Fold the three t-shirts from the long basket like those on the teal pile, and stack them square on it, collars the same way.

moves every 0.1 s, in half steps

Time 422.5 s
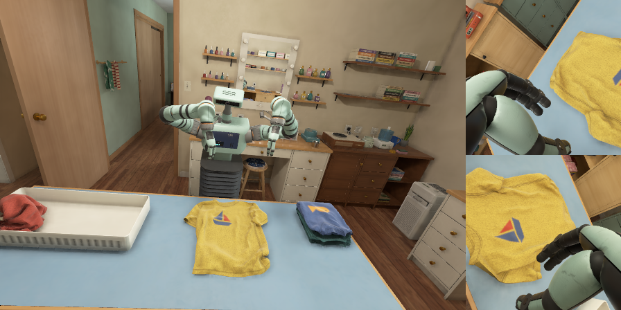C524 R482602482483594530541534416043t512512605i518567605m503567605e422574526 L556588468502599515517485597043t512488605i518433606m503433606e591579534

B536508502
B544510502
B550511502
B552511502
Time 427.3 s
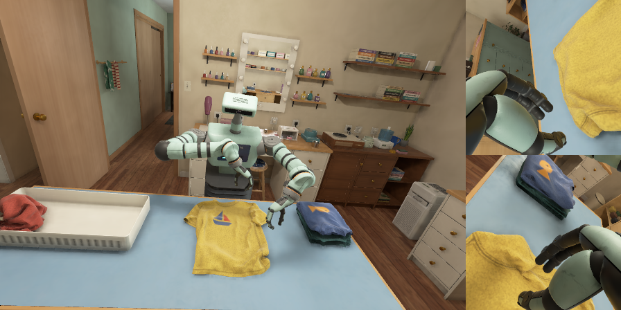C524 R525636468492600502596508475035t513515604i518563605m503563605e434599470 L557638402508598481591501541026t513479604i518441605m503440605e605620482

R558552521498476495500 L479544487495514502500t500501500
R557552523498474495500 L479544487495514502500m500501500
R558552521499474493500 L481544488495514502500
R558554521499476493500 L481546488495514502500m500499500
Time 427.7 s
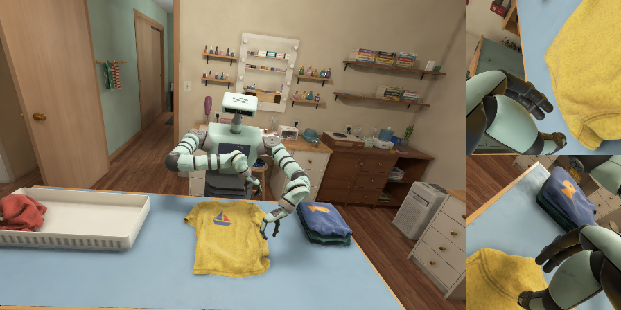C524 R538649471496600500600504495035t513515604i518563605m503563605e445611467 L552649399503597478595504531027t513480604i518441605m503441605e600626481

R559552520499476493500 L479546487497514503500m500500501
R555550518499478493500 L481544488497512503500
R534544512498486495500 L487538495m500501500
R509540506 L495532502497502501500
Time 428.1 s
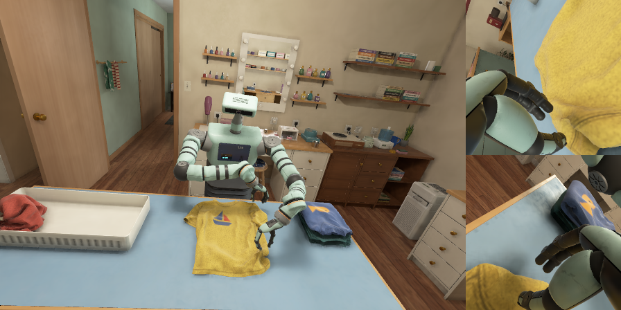C524 R548660474499600499600501508035t513515604i518563605m503563605e455622467 L549659396500597476597506524027t513480604i518441605m503441605e595631481

R499538504498500499500 L499530504
R497536501 L499530504
R497536501 L499532502
R499536502 L499530502
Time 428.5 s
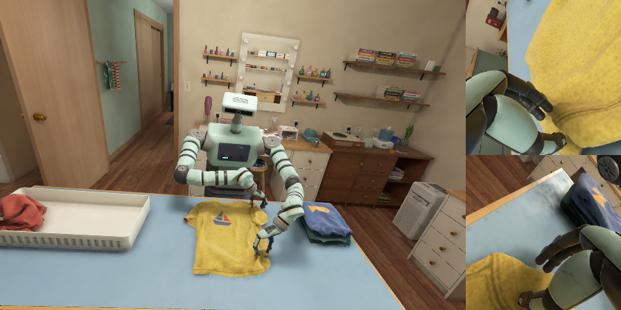C524 R548669474499600499600501508035t513515604i518563605m503563605e455628469 L549667396500597475597506523027t513480604i518441605m503441605e594635482

R499534502 L499530504
R497530501 L499528504
R497518501 L499516504
hold
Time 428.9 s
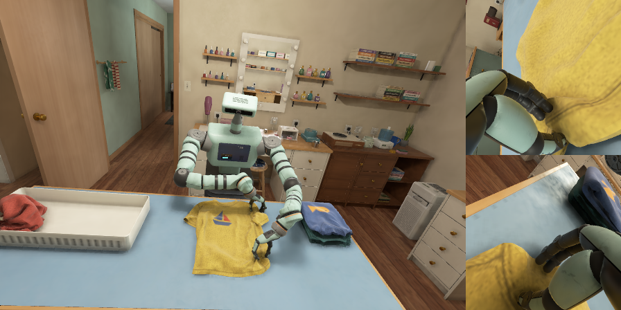C524 R548675474499600499600501508035t513515604i518563605m503563605e455632470 L548672396500597475597506523027t513480604i518441605m503441605e594637483

R499498504
hold
Rt500503500i500498500m500497500 Lt500498500i500502500m500503500
Rt501508499i500495500 Lt501493499i500504499m500502499
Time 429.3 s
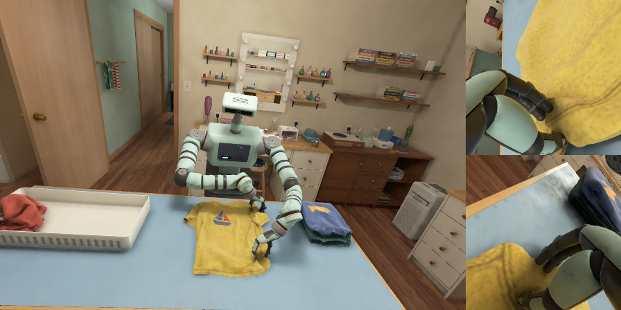C524 R548675474499600499600501508033t513516604i518562605m503562605e455632470 L548672396500597475597506523025t513480604i518442605m503443605e594638483

Rt502524494i500485497m500492498 Lt502479494i499513497m500507498
Rt504536485i499476492m501487496 Lt504468487i499520493m501511496
Rt504533484i499477491m501487495 Lt504470485i499520492m501512496
Rt502518491i500486494m500490497 Lt503479489i500516493m500509497
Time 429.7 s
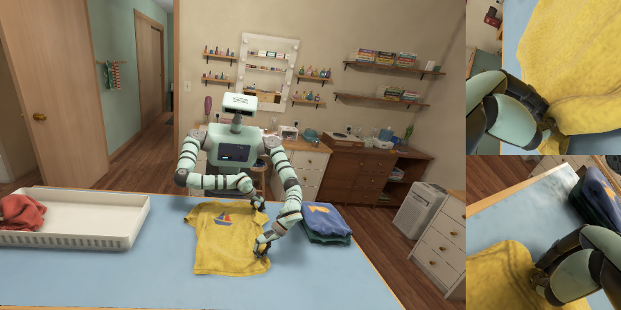C524 R548675474499600499600501508000t513537599i516549603m504550602e455632470 L548672396500597475597506523000t514462600i517451603m504453602e594638483

Rt503519490i501484493m500493498 Lt503479488i500519492m500506498
Rt503521488i501482492m500493498 Lm500506499
Rt503522487i497480491m500492497 Lt503479488i495518492m500507498
Rt503524485i497478490m500491497 Lt505480488i498519491
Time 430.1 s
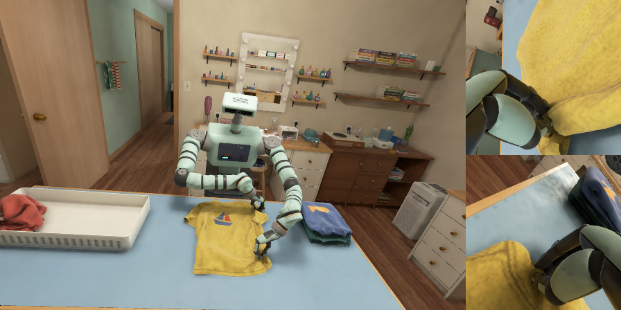C524 R548675474499600499600501508000t513539600i517550604m503547602e455632470 L548672396500597475597506523000t511460600i517453604m503454603e594638483

Rt505524485i500477489 Lt506477486i500522489m501509496
Rt504525484i498476488m501491497 Lt507475484i499523488m502510496
Rt504525484m501491496 Li498523487m501511495
Rt504526483i498476487m501490495 Lt506474483i498524487
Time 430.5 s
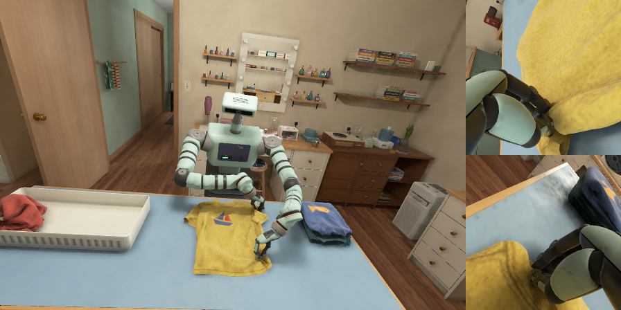C524 R548675474499600499600501508000t514539600i518549604m504546603e455632470 L548672396500597475597506523000t511459600i518453604m501456603e594638483

Ri498475487
Lt507474482i498525486
Lt507473482m503509495
Rt504527482m499489495
Li498526486
R499492502i497475486 L499492502
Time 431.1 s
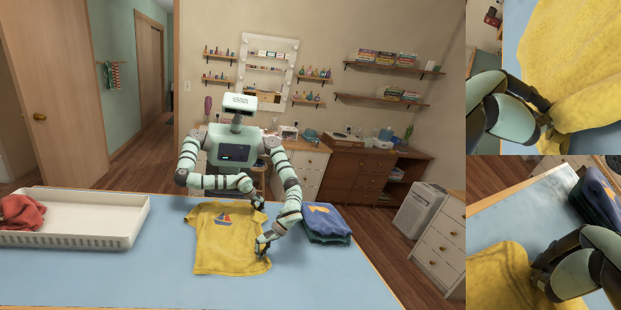C524 R548675474499600499600501508000t514539600i519548605m506546604e455632470 L548672396500597475597506523000t511459600i518453605m502457603e594638483

R496470500501500498500t504528482i497474486 L501470503496500499500m503510495
R493444501500500496500e491480494 L501446503492500499500t507472481i498527485
R492432503500500496500 L501436503489500500500
R492430503500500496500t504529481m498488494 L501434503492500499500
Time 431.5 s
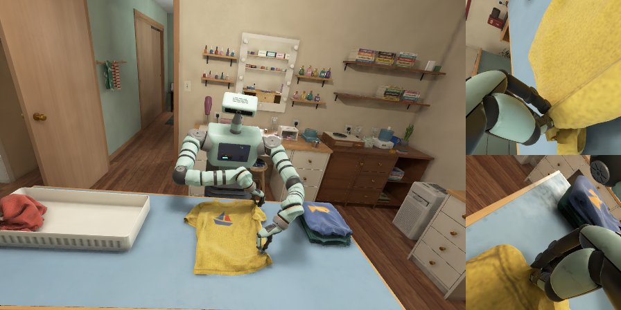C524 R547665474502600499600498508000t515539601i519548605m506546604e453628469 L549663396500595470597507523000t511459601i518453605m502458603e597635483

R493430501500500496500 L501436503492500499500t507471480m503510494
R491430501501500496500i497473485 L501438503491500501500
R492430499501500496500t505529480m502489494 L501436503491500501500
R493432501501498496500i497472484 L501436503490500498500i497528484
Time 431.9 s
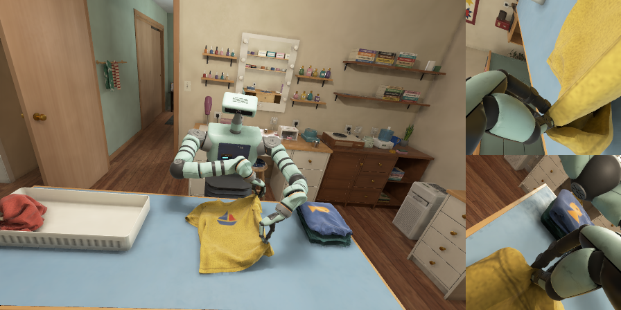C524 R545650473505600499600495507000t514540601i518549606m502543604e451618467 L549649395500593464597508523000t512459601i518453605m502458603e599630482

R493434501500500496500 L501436503490500498500
R496438500500500496500 L501440503492500499500
R496460500 L500462504
hold
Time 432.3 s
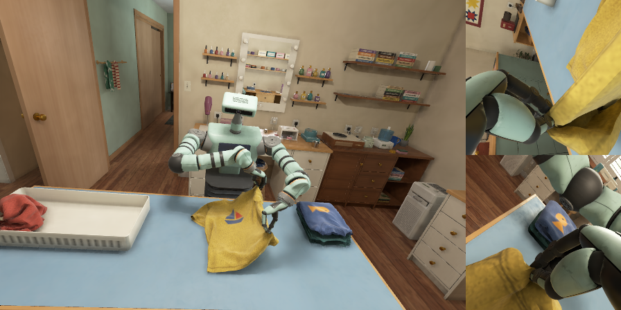C524 R544638473508600499599493508000t515540601i519549606m505544604e450611466 L550637396501591459597508522000t512459601i519453606m502458604e601625481

R499496502
hold
hold
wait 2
L499496502
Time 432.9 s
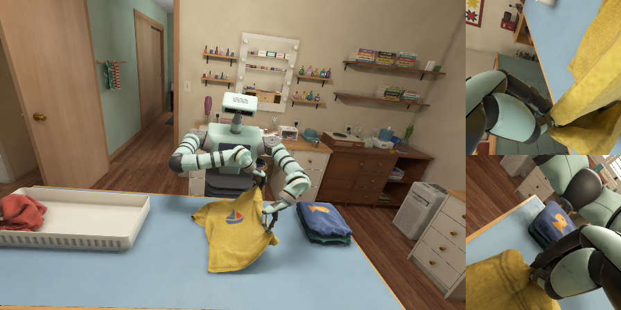C524 R544638473508600499599493508000t515540601i519549606m506544604e450611466 L550637396501591459597508522000t512459601i519453606m502458604e601625481

hold
hold
hold
hold
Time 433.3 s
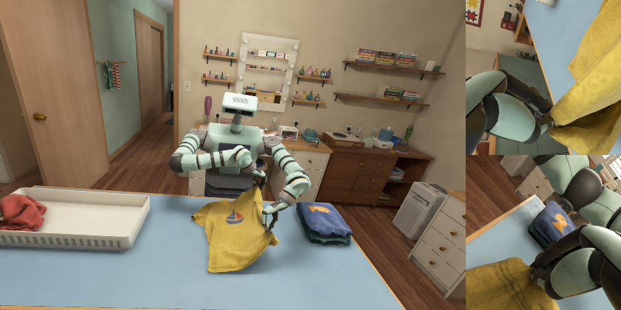C524 R544638473508600499599493508000t515540601i519549606m506544604e450611466 L550637395501591459597508522000t512459601i519453606m502458604e600625481

hold
hold
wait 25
Ri497471484
hold
